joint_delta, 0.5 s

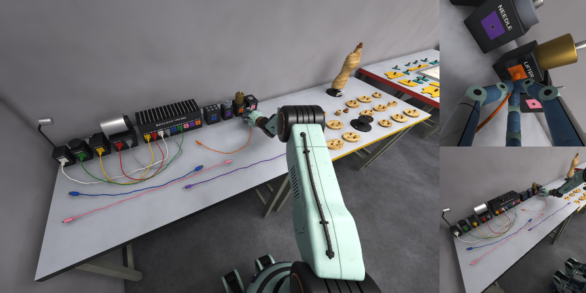R joints 26 62 70 -47 -40 90, 758 -261 50, 94 5 -33, 22 -83 52, 1, tips 0 -7 146, 8 5 147, -7 6 147. Torso joints 255. Base. Camera 46 181 681, 62 -24 -75, -37 -93 0

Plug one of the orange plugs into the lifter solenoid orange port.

R499512494525478479499t500505498i499499500m507494495
